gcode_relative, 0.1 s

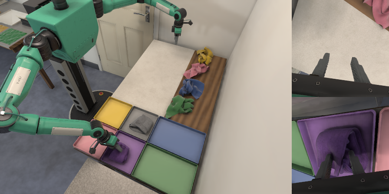R 589 -428 44, 44 3 -90, -89 -6 -44, 38. L 604 504 204, -1 -1 -100, 34 -94 0, 50. Base. Camera 894 -696 1013, -26 56 -79, 91 42 0

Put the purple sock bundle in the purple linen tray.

T1 G91 G1 X-6.3 Y0.6 Z8.5 A0.0 B1.6 C0.7 S43.5
